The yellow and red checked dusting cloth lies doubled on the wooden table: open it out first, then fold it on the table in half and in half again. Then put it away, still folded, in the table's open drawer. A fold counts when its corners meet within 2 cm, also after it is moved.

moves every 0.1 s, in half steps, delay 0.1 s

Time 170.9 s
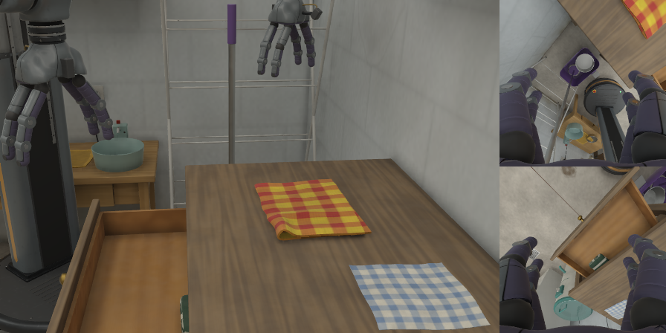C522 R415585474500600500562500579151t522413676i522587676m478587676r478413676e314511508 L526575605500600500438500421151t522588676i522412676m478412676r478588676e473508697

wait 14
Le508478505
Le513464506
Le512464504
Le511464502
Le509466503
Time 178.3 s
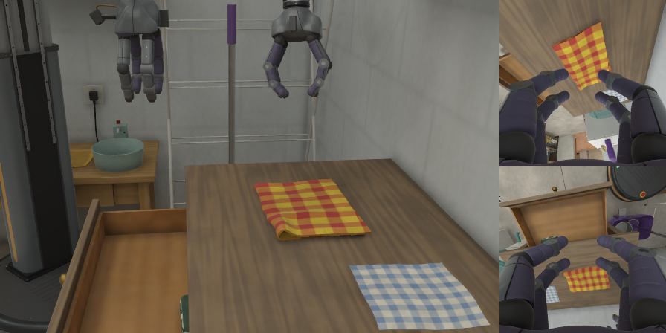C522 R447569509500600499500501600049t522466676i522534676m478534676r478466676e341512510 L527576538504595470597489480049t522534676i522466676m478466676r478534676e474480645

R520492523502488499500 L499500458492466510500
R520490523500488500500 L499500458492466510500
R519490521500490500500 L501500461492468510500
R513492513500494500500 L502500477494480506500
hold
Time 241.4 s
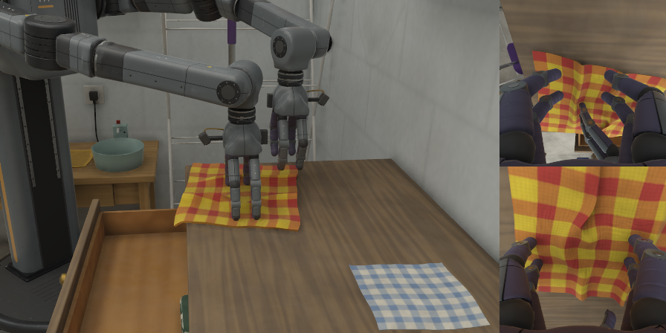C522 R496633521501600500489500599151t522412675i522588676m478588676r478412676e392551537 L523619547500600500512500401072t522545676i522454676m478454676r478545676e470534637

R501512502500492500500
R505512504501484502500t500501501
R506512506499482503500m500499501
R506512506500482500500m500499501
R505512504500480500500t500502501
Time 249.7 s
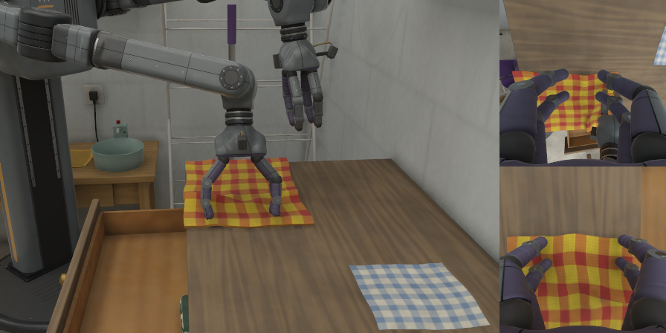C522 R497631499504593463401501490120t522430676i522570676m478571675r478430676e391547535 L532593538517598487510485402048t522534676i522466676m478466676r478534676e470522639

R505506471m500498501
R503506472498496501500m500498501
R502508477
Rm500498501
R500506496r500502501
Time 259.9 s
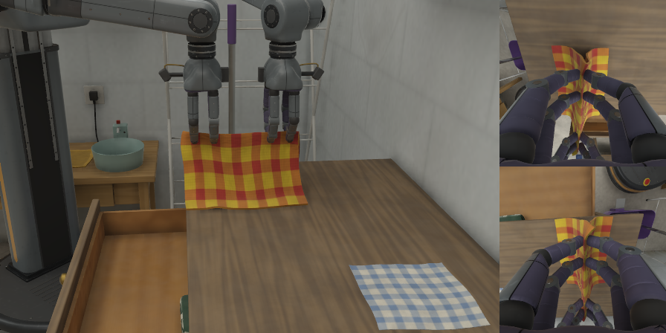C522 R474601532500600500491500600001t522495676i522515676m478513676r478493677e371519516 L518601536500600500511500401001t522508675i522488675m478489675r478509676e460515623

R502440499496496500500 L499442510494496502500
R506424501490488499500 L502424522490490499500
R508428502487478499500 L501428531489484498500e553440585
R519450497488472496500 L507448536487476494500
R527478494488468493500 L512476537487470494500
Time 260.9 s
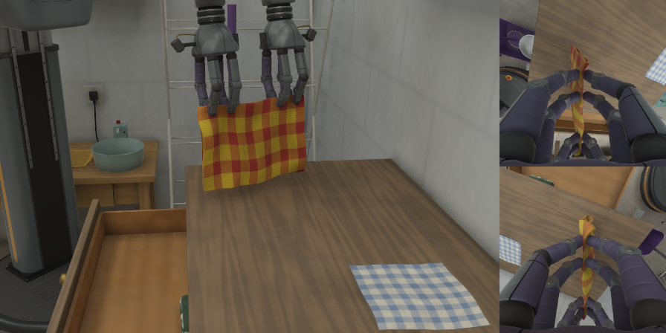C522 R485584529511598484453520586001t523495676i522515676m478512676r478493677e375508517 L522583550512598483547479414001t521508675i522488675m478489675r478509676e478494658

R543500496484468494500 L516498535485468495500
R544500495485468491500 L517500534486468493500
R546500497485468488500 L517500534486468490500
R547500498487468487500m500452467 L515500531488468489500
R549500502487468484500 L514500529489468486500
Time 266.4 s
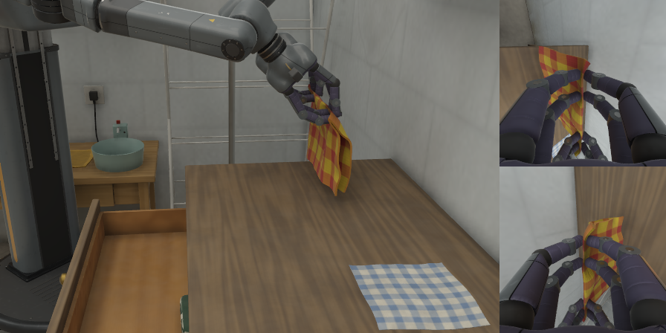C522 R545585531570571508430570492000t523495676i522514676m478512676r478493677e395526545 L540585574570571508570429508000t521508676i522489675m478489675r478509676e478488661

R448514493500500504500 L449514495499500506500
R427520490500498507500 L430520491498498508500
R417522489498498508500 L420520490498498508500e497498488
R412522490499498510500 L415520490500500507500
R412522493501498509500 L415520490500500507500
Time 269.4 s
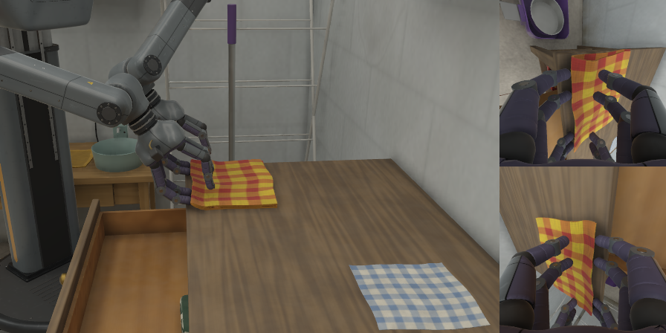C522 R470629522556583507418556491059t522460677i522539676m478539676r478462677e335536507 L465629565555583507583445510062t522543677i522462676m478462676r478539677e469510635

R484506498495500529500t500498500m500504500r500497500e542482502 L484504498497500528500i500496500m500496500r500503500
R487500499496500531500m500499500r500501500e545478504 L487500499496500531500
R494474499498500530500 L496476500496500531500i500501500
R501452502497500528500i500499500 L504452500497502528500m500501500
R507448503496506527500 L516450499496508527500
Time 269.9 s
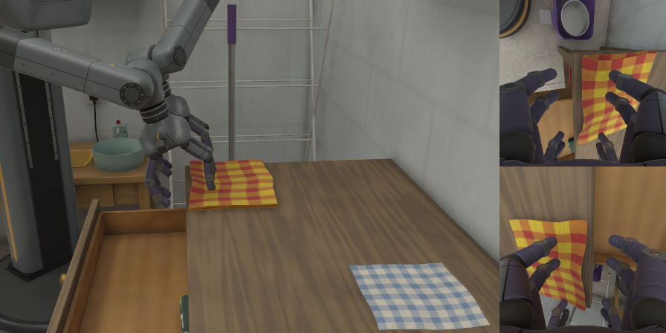C522 R465629522533594504406534490088t522447676i522554676m478554676r478446676e345531507 L461629564533594504594467511088t522553676i522446676m478446676r478554676e475510646

R506460506496514527500 L527462497497514525500
R505476504499524520500 L541476493498524518500
R505488504499532513500 L549490487498532511500
R502496506500536507500 L551496486500534507500
R502496506499536503500 L549496487500536504500
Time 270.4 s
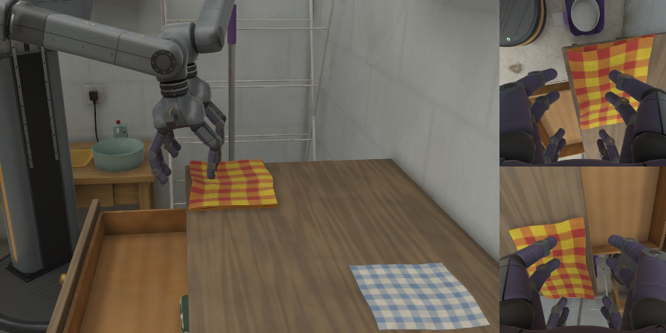C522 R466619522511599499401511506087t522447676i522553676m478553676r478447676e357526510 L469619562512599498599488494087t522553676i522447676m478447676r478554676e479509658

R502496506499534503500 L549496487499536503500
R503496508500534504500 L549498487499536503500
R504496509501536502500 L547498488501536502500
R503498508501536502500 L546500487500536500500
R502500506501536502500 L541498486500536500500
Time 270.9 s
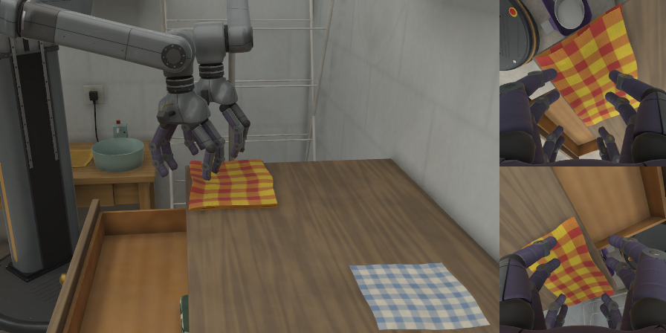C522 R467618524508600496409509540087t522447676i522553676m478553676r478447676e360525511 L482618559507600496592492461087t522553676i522447676m478447676r478554676e479511659

R503500508503536501500 L539498487503536501500
R503500512504534502500 L536500486503534501500
R505500516504534502500 L533502486503534501500
R509502518503536501500 L532502487502536499500
R513504520503536501500 L530504488502536499500
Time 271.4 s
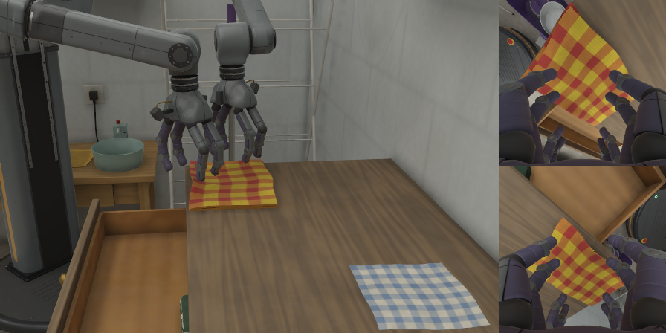C522 R467618527505600496427506569087t522447676i522553676m478553676r478447676e363526513 L493618555504600496573495432087t522553676i522447676m478447676r478554676e478514656

R515504526504534502500 L528506489503536501500
R517506530504534502500 L528506489503536501500
R519508533503534501500 L526506485503536501500
R519508533501536502500 L526508488503534501500
R520508535501536502500 L523508488501534502500
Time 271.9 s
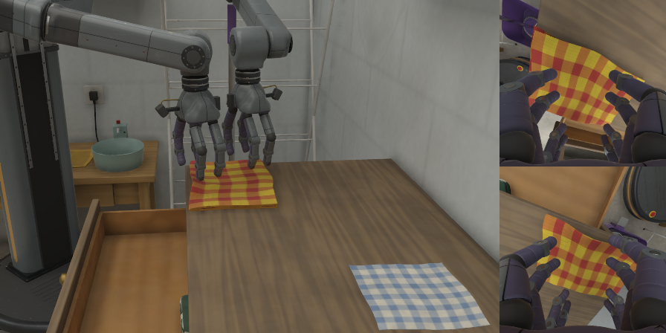C522 R472620534502600498455502589087t522447676i522553676m478553676r478447676e369529517 L501620551502600498545497411087t522553676i522447676m478447676r478554676e475518649

R523508535503534501500 L523510488501536502500
R523510535504534502500 L520510490501534502500
R519508533502530503500 L518508491500530500500
R510504520501518502500 L513504494500518500500
hold
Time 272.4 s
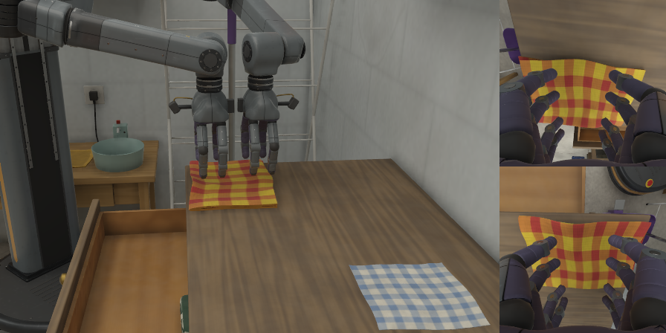C522 R477622544499600500486500599087t522447676i522553676m478553676r478447676e377531524 L507622548499600499515499401087t522553676i522447676m478447676r478554676e472522643

hold
hold
hold
R491518494 L491518497
R482536488500498500500 L481536493
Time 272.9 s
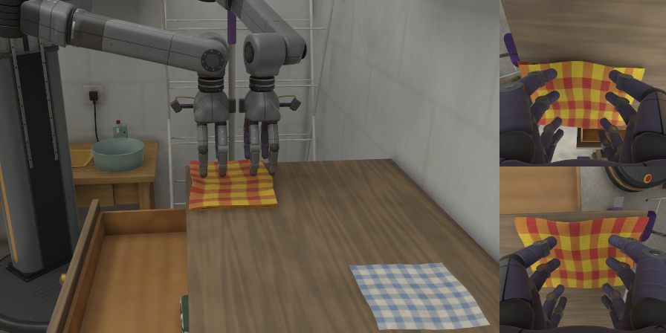C522 R478622545500600500489499599087t522447676i522553676m478553676r478447676e377531525 L507622548499600499512500401087t522553676i522447676m478447676r478554676e471522642

R484544489 L483544492502498499500
R491540494499498498500 L491538494
R494534499 L497532499
R498524501 L500524500
R500516500 L499516503
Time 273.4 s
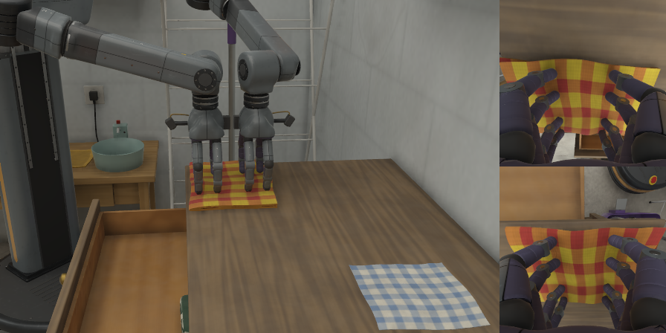C522 R475632543500600500487500599087t522447676i522553676m478553676r478447676e375535525 L504632546500600500513500401087t522553676i522447676m478447676r478553676e468527638

hold
Ri500501500 L500516500i500500501r500499500
Rt500501499
Rt500504499i500496500m500496500r500505500 Lt500496501i500505501m500505501r500495501
Rt500505500i500495500m500495500 Lt500495500m500505500
Rt500505500 Lm500505500r500495500
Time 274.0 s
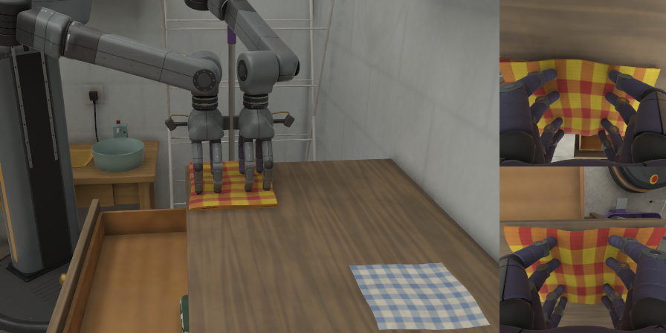C522 R475632543501600500487500599085t522448675i522552675m478552676r478447675e375535525 L504632547500600500513500401086t522552676i522447676m478447676r478553676e467528638

Rt500505501i500495501m500495501r500506501 Lt500495500i500505500m500505500r500495500
Rt500505500i500495500m500495500 L501516502t500495500i500505500m500505500r500495500
Rt500505500i500495500m500495500 Lt500495500r500495500
Rt500505500i500500501m500500501r500505500 Lt500495500i500505500m500505500r500495500
Rt500505500i500501500m500501500 Lt500495500m500505500r500495500
Rt500505500r500505500 Lt500495500i500505500m500505500r500495500
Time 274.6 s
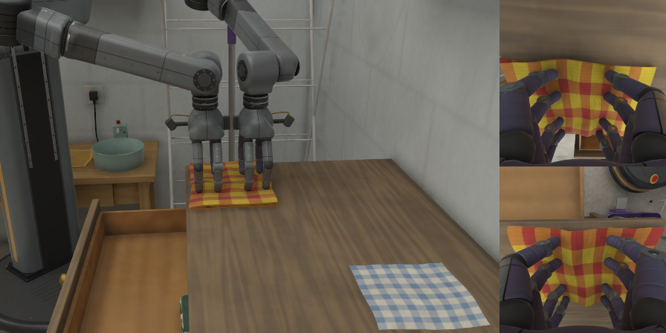C522 R475632543501600500487500599077t522453676i522549675m478550676r478450676e375535525 L504632546500600500513500401078t522546676i522449675m478450676r478549676e467528638

Rt500505500r500505500 Lt500495500i500505500m500505500r500495500
Rt500505500r500505500 Lt500495500i500505501m500500501r500495501
Rt500505500 Lt500495500i500500501
Rt500505500i500499501r500505501 Lt500495500r500495500
Rt500505500 Lt500495500r500495500
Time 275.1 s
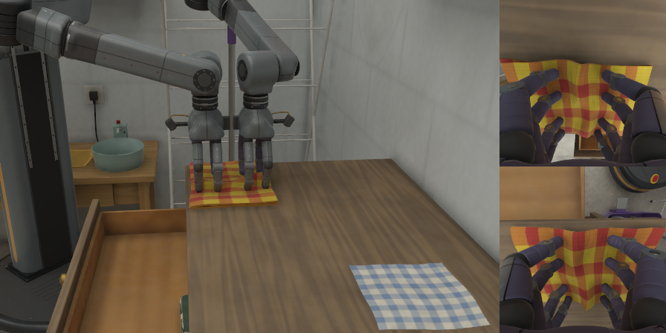C522 R475632542501600500487500599073t522459676i522551675m478551675r478454676e375535525 L504632546500600500513500401070t522539676i522450676m478451676r478545676e467528638

Rt500505500r500505501 Lt500495500r500495500
Rt500505500r500505500 Lt500495500r500495500
Rt500505500r500505500 Lt500494500r500495500
Rt500506500r500505500 Lt500494500r500495500
Rt500506500r500505500 Lt500494500r500495500
Rt500506500r500505500 Lt501494499r500495500
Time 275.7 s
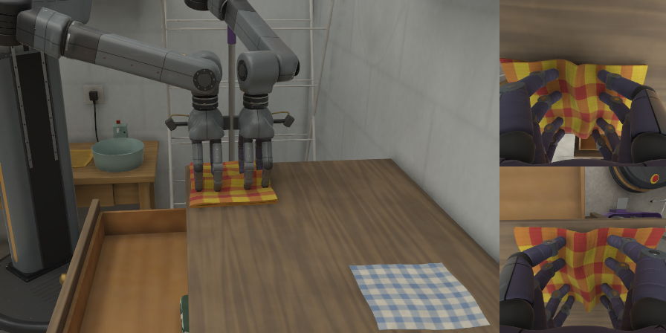C522 R475632542501600500487500599068t522464676i522551676m478551675r478457676e375535525 L504632546500600500513500401063t522533676i522450676m478451676r478540676e467528637

Rt500506500r500505500 Lt501494499
Rt500506500r500505500 Lt500494499r500496500
Rt500506499r500505500 Lt500495500r500496500
Rt500507499r500505500 Lt500496500r500496500
Rr500505500 Lt500496500r500496500
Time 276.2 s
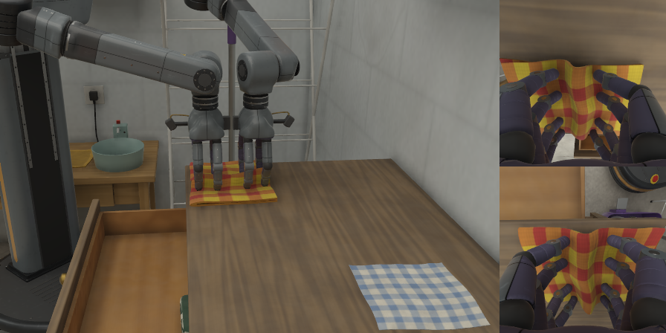C522 R475632542501600500487500599062t522470677i522551676m478551675r478461676e375535525 L504632546500600500513500401057t522526676i522450676m478451676r478536675e467528637

Rt500505500r500505500 Lt500495500r500496500
Rt500505500r500505500 Lr500496500
Rt500505500r500505500 Lt500495500r500496500
Rt500506500r500505500 Lt500495500r500496501
Rt500506500r500505500 Lt500495500r500496501
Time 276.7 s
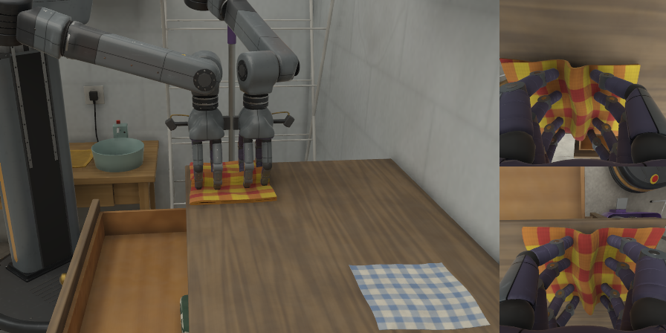C522 R475632542501600500487500599056t522476676i522551676m478551675r478467676e375535525 L504632546500600500513500401051t522520676i522450676m478451676r478530675e467528637

Rt500506499r500505500 Lt500495500r500496501
Rt500506499r500504500 Lt500495500r500495500
Rt500506499r500504500 Lt500494500r500495500
Rt500505500r500504500 Lt500494500r500495500
Rt500504500r500504500 Lt501494499r500495500
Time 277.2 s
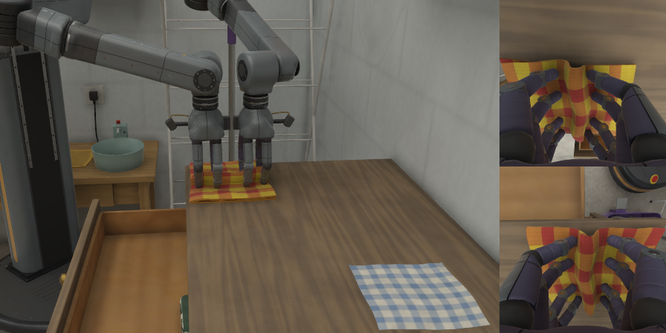C522 R475632542500600500487500599048t522483676i522551676m478551675r478473675e375535525 L504632546500600500513500401045t522514676i522450676m478451676r478525676e467528637

Rt500504500r500504500 Lt501494499r500496500
Rt500505500 Lt500494499r500496500
Rt500505500r500503501 Lt500495500r500496500
Rt500505500r500503501 Lt500495500r500496501
Rt500499500r500503501 Lt500495500r500496501
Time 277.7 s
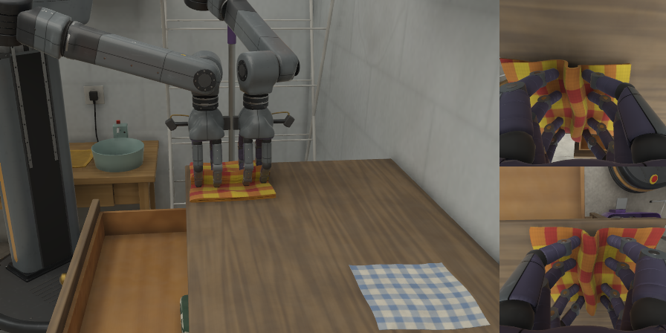C522 R475632542500600500487500599043t522488676i522551676m478551675r478478675e375535525 L504632546500600500513500401037t522506676i522450676m478451676r478519675e467528637

Rr500504500 Lr500496500
Rr500505500 Lr500495500
Lr500495500
Rr500504500 Lr500495500
Rr500504500 Lr500495500
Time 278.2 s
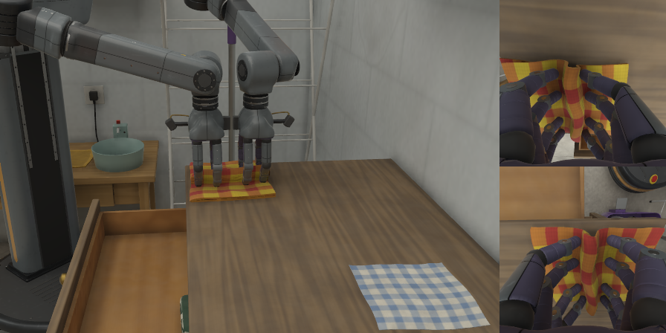C522 R475632543500600500487500599042t522489676i522550676m478551675r478483676e375535525 L504632546500600500513500401034t522503676i522450676m478451676r478513676e467528637

Rr500504500 Lr500495500
Rr500504500 Lr500495500
Rr500504500 Lr500495500
Rr500504500 Lr500495500
Rr500504500 Lr500495500
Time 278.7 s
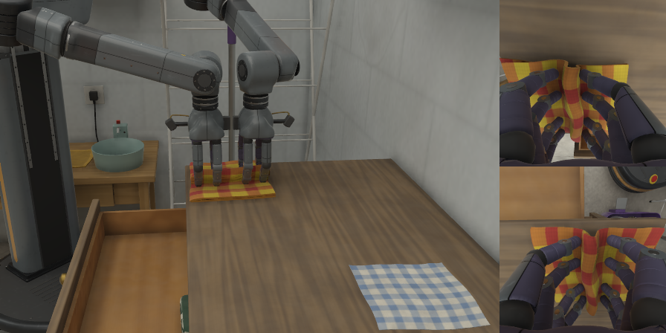C522 R475632543500600500487500599042t522489675i522550676m478551675r478487676e375535525 L504632546500600500513500401033t522502676i522450676m478451676r478507676e467528637

Rr500505500 Lt500493497i500510500m500510499r500491496
Lt500481489i500531494m500531493r500474484
Rr500505500 Lt500471480i500550485m500549484r500461471
Rr500505500 Lt500475482i500549482m500548482r500463471
Rr500505500 Lt501481486i500543484r500469476
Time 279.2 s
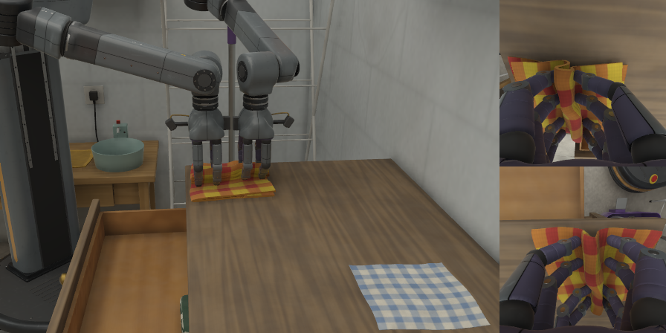C522 R475632543501600500487500599042t522489676i522550676m478551675r478492676e375535525 L504633547500600501513501401007t522490669i522463674m478463674r478492668e467528637

R498516501r500505500 Lr500472479
Rt500506498i500490499m500489500r500508496 Lt501483487
Rt500518491i500469494m500469495r500525485 Lr500471478
Rt500529483i500451485m500451486r500539471 Lm500542484
Rt500528483i500452482m500451482r500538471
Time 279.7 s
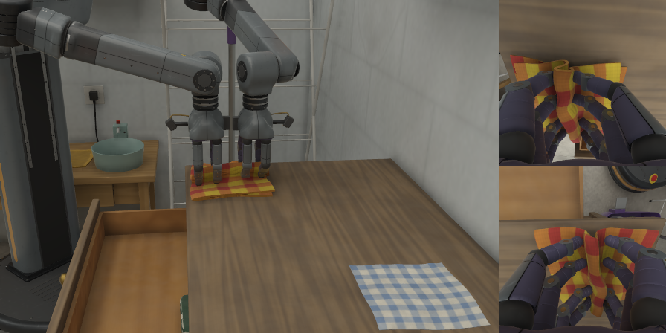C522 R475633543501600501487499599027t522495673i522542675m478542675r478503672e375536525 L504633547500600501513501401004t521488668i522465673m478465673r478489667e467528637

Rt500522487i500460485r500534475
Rt500520489i500461485m500460484
Ri500460485m500459484
R497510495t500520488i500459484m500458483 L504510500
R497498495t500521487i500458483m500457482r500533474 L503498498
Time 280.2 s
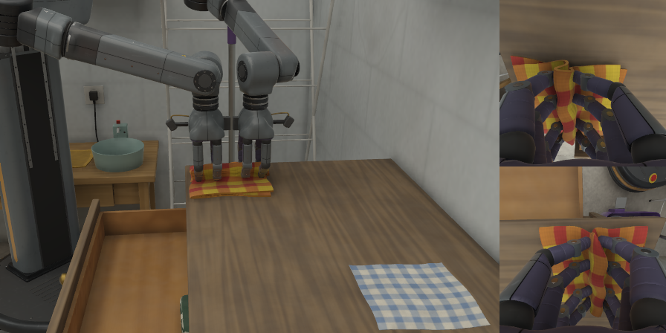C522 R475633543501600501488499599008t522506669i522533673m478533674r478508670e375536525 L504633547500600501513501401004t521488668i522465673m478465674r478489668e467528637

R498484497t500521486i500457482 L502484496
R498466497498500501500t500521486 L502466496497502499500m500542483
R499448498 L503448498i500541484
R500436500 L502434499
R502430499498500501500i500456481m500456481 L503428501497500499500
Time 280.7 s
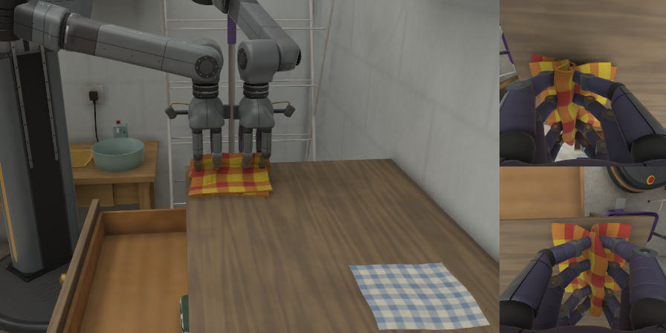C522 R475624543500600500488500599007t522507670i522533674m478533674r478508670e374532523 L504624546500600500513500401003t522488668i522466674m478466674r478489668e470524640

R503432498496498500500 L504430500494500499500i500541483
R503440498494498499500 L506438501493498500500e520460523
R503450498496498500500 L504448502e513470520
R501460497496498500500t500522485e504472495 L503458501496498500500r500470477e510480520
R500480500 L502476499
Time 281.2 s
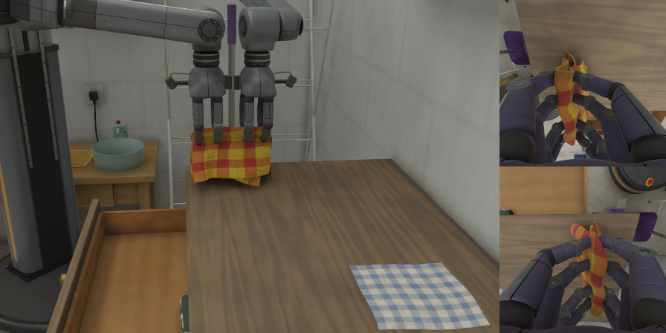C522 R476607542501600496487504599007t522507670i522533674m478533674r478508670e374524520 L504607546500600496514496401003t522489668i522466674m478466674r478489668e474514646

R502492499 L503492501
hold
hold
hold
hold
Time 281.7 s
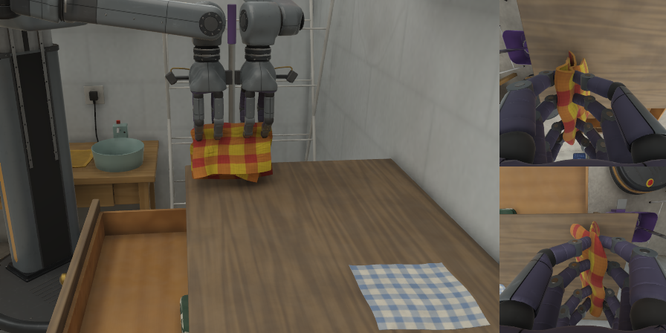C522 R476605542501600495487505599007t522507670i522533674m478533674r478508670e374522519 L505605546500600495514495401003t522489668i522466674m478466674r478489668e475513647

hold
hold
hold
hold
hold
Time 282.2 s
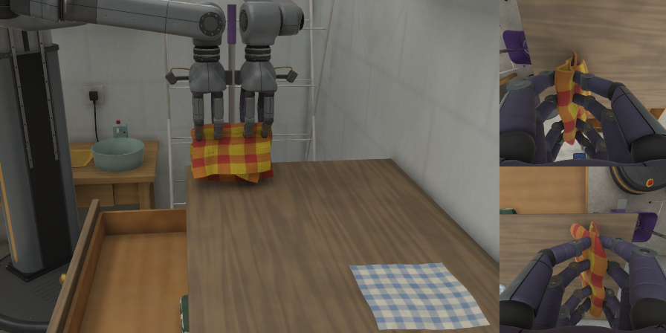C522 R476605542501600495487505599007t522507670i522533674m478533674r478508670e374522519 L505605546500600495514495401003t522489668i522466674m478466674r478489668e475513647

hold
hold
hold
hold
hold
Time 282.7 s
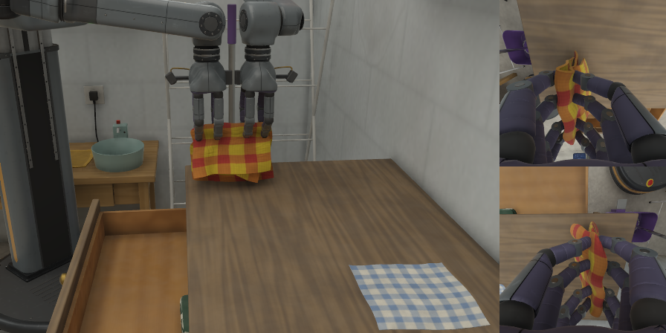C522 R476605542501600495487505599007t522507670i522533674m478533674r478508670e374522519 L505605546500600495514495401003t522489668i522466674m478466674r478489668e475513647

hold
hold
hold
hold
hold
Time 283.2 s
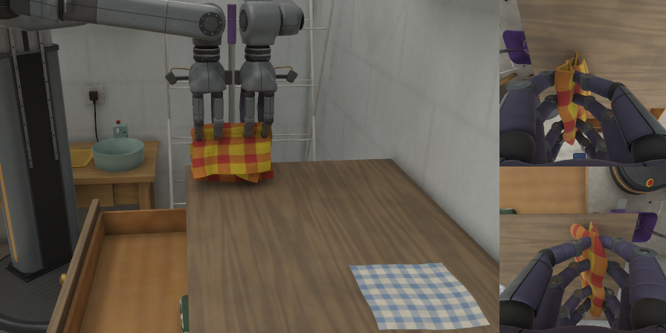C522 R476605542501600495487505599007t522507670i522533674m478533674r478508670e374522519 L505605546500600495514495401003t522489668i522466674m478466674r478489668e475513647

hold
hold
hold
hold
hold
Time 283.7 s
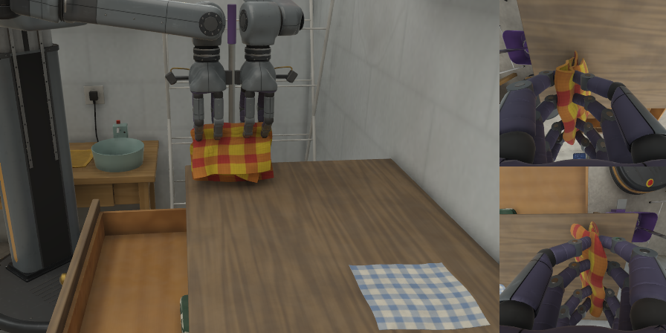C522 R476605542501600495487505599007t522507670i522533674m478533674r478508670e374522519 L505605546500600495514495401003t522489668i522466674m478466674r478489668e475513647

hold
hold
hold
hold
hold
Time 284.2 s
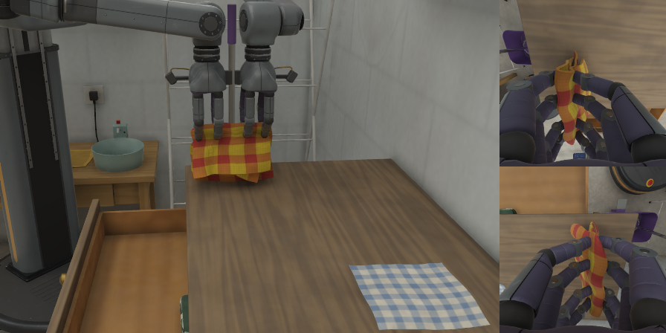C522 R476605542501600495487505599007t522507670i522533674m478533674r478508670e374522519 L505605546500600495514495401003t522489668i522466674m478466674r478489668e475513647

hold
hold
hold
hold
hold
hold
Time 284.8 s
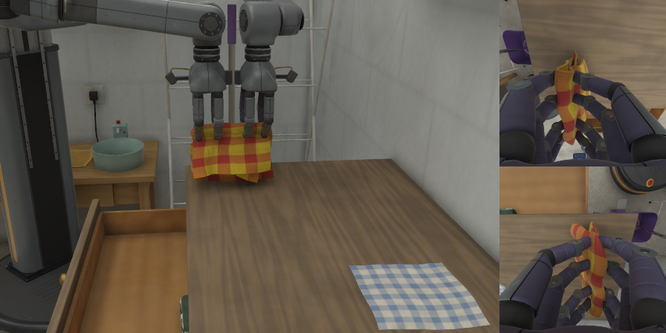C522 R476605542501600495487505599007t522507670i522533674m478533674r478508670e374522519 L505605546500600495514495401003t522489668i522466674m478466674r478489668e475513647

R512492490494486499500 L510492505493486497500
R526486478491470497500 L520486509490472495500
R534482478490466495500 L524482511488466496500
R532484479490466495500 L524486511488466496500
R533486477490464495500 L523488509490466495500
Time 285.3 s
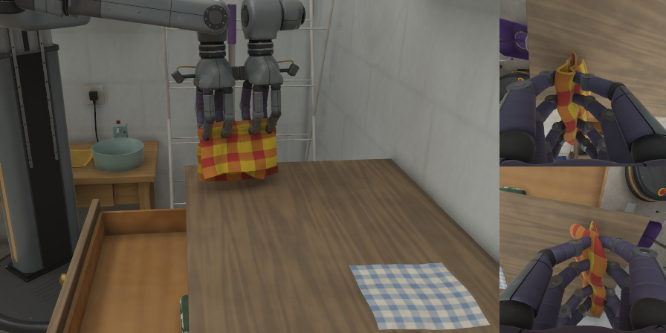C522 R482603537505599489468511594007t523507670i522533674m478532674r478508670e376520521 L509603547505599489534488407003t521489669i522466674m478466674r478489668e477511652

R533490474488464493500 L519490507490466495500
R534492476487466494500 L519492507488466496500
R535494477488466496500 L519494507488466496500
R535498477488466493500 L518498505490468495500r500470476
R535500477487466491500r500534473 L517500504490468492500
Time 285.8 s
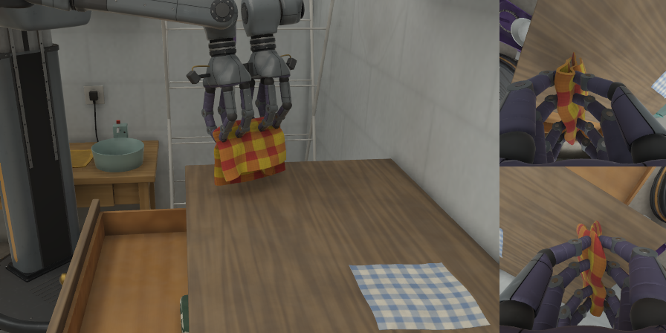C522 R492600531514597482440523577007t523507671i522533674m478532674r478508670e380518523 L515600549514597481561477424003t521489669i522467674m478466674r478489668e479509660

R534500476489464490500 L513500501489466490500
R535500477491464489500 L513500501491466489500
R536502479492466488500 L511500502492466488500
R538502478492466488500 L513502501492466488500
R538502478492464488500 L511502498495466489500e496486479
